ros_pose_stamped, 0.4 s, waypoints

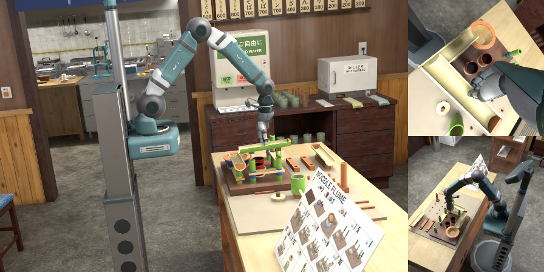R 510 10 196, 0 -60 -80, -2 80 -60, 0, tips 16 39 125, 24 54 125, 9 52 125. Base. Camera 108 -1681 736, 8 96 -27, 99 -11 -8
pose: {position: {x: 0.5100, y: 0.0105, z: 0.1965}, orientation: {x: 0.010, y: -0.948, z: 0.318, w: 0.005}}
gripper: {position: 0.0000}
thumb: {thumb_x: 0.0159, thumb_y: 0.0394, thumb_z: 0.1246}
index: {index_x: 0.0239, index_y: 0.0540, index_z: 0.1252}
middle: {middle_x: 0.0087, middle_y: 0.0517, middle_z: 0.1253}
base: {forward: 0.0000, left: 0.0000, turn_left: 0.000}

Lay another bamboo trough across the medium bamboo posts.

pose: {position: {x: 0.5099, y: 0.0115, z: 0.1860}, orientation: {x: 0.029, y: -0.948, z: 0.317, w: 0.005}}
thumb: {thumb_x: 0.0155, thumb_y: 0.0591, thumb_z: 0.1165}
index: {index_x: 0.0222, index_y: 0.0469, index_z: 0.1223}
middle: {middle_x: 0.0047, middle_y: 0.0387, middle_z: 0.1173}
